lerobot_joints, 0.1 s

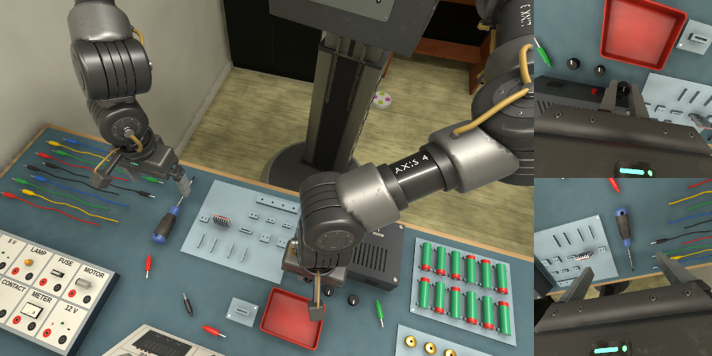R joints 103 13 -123 77 -63 19 -37, 606 -172 161, 0 0 -100, 20 -98 0, 110. L joints 91 15 -120 72 -62 10 -20, 601 187 72, -1 0 -100, 20 -98 0, 21. Torso joints 781. Base. Camera 777 200 719, -45 -28 -85, -50 86 -2
{"right_j1.pos": 102.8, "right_j2.pos": 13.3, "right_j3.pos": -123.0, "right_j4.pos": 77.2, "right_j5.pos": -63.1, "right_j6.pos": 18.6, "right_j7.pos": -36.9, "right_grip.pos": 100, "left_j1.pos": 91.1, "left_j2.pos": 14.8, "left_j3.pos": -119.7, "left_j4.pos": 71.8, "left_j5.pos": -62.3, "left_j6.pos": 10.1, "left_j7.pos": -19.5, "left_grip.pos": 19, "t1.pos": 781.4, "forward.pos": 0.0, "left.pos": 0.0, "turn_left.pos": 0.0}

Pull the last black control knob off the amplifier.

{"right_j1.pos": 102.8, "right_j2.pos": 13.3, "right_j3.pos": -123.0, "right_j4.pos": 77.2, "right_j5.pos": -63.1, "right_j6.pos": 18.6, "right_j7.pos": -37.0, "right_grip.pos": 100, "left_j1.pos": 87.7, "left_j2.pos": 13.8, "left_j3.pos": -120.6, "left_j4.pos": 68.6, "left_j5.pos": -60.0, "left_j6.pos": 8.8, "left_j7.pos": -20.8, "left_grip.pos": 0, "t1.pos": 781.4, "forward.pos": 0.0, "left.pos": 0.0, "turn_left.pos": 0.0}
